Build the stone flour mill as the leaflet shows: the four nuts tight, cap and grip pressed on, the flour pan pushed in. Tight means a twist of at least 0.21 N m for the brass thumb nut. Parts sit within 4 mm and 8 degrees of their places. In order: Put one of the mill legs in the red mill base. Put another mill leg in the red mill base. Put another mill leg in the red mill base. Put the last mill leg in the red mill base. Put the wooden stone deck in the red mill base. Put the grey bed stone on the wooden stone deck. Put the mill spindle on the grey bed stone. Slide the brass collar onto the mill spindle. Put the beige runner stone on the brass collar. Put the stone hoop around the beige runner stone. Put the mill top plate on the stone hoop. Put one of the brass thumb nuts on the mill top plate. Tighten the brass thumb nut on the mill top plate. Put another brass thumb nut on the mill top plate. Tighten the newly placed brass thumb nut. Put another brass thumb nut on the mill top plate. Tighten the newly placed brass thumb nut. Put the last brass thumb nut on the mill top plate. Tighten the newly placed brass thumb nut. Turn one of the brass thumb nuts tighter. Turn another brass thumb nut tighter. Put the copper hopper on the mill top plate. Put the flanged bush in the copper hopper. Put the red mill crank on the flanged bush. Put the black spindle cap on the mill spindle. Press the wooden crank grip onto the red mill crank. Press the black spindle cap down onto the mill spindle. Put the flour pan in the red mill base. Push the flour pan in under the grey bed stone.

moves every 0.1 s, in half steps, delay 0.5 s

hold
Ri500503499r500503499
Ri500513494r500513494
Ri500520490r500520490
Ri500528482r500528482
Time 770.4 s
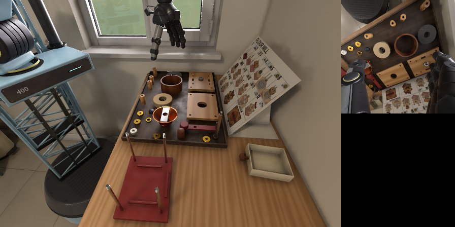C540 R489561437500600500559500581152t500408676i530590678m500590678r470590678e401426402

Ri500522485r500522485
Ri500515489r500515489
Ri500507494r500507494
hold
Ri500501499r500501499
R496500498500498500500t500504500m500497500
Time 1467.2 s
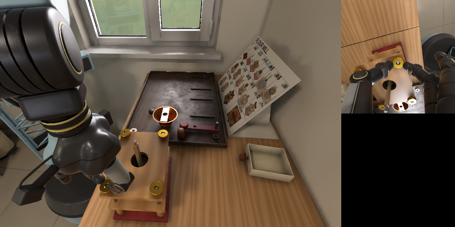C540 R459580292501600500411501545022t500476676i530595676m500522677r470595676e426445382

R498504501501552502500t500504499i500509495r500509495
R498504501501540502500t500505499i500508496m500497499r500508496
R497504503500520500500i500506497r500506497
R496504501500506500500
Rt500504499i500502499
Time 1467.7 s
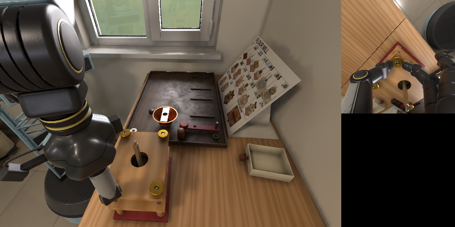C540 R459579291501600499446501584020t500477675i530595676m500520677r470595676e432449387

Rt500505499
R500500500500500500500
hold
hold
Rt500505499m500497500
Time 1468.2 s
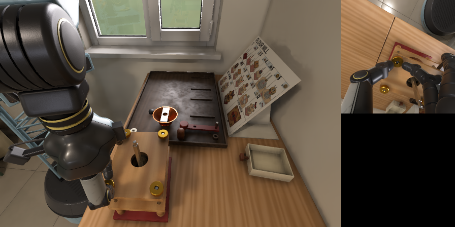C540 R459579291501600499472501596018t500477675i530607670m500519677r470607670e435452390

R500500500500500500500
hold
Rt500505499m500496499
hold
Rt500504499m500497499
Rt500501500m500499500
Rt500499500m500501500
hold
Rt500499500m500501500
Rt500498500m500502500
Rt500496500m500504500
Rt500491500i500506496m500509500r500506496
Rt500488500i500511492m500509501r500511492
Ri500513490r500513490
Rt500496500i500511492r500511492
Ri500507494m500501500r500507494
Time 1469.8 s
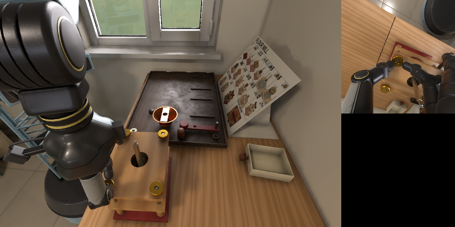C540 R459578291501600498472502596018t500478676i530607670m500520677r470607670e435452390

Ri500504496r500504497
R497500500501500502500i500502498r500502498
R494500502501498502500
R496498501501498502500r500501499
R497492500
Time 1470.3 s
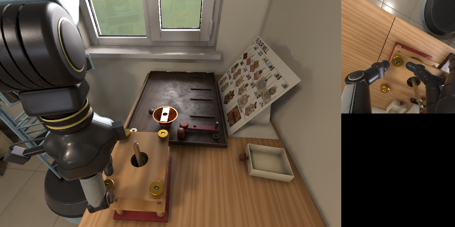C540 R459579291501600498472502596039t500467676i530620661m500529678r470620661e435452390

R496488498503500500500e503502503
R496486498
R494488499e505504506
R497490500501500502500e508508509
R497494500e512512511
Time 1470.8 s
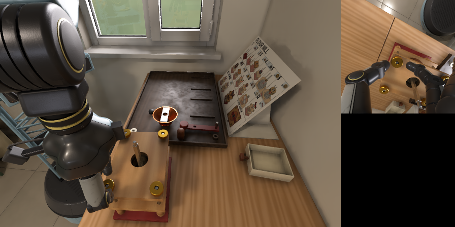C540 R458578291500600499471501596039t500468676i530624657m500530678r470624657e435452390

R499496498e513512510
Re509508508
R499498498
R500500500
hold
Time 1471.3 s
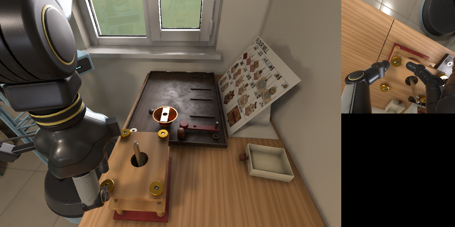C540 R457575291500600500471499596039t500468676i530624657m500530678r470624657e436452391

hold
Rt500492503m500509502
Rt500472506m500528505
Rt500453504m500548503
Rt500448498m500549498
Rt500464496m500536495
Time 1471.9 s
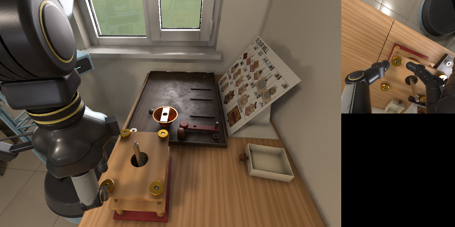C540 R457575291499600501471499596039t500468676i530624657m500530678r470624657e437454392

Rt500481495
Rt500489496
Rt500494497
Rt500498498m500499499
R500496500500496500500t500504499m500495499
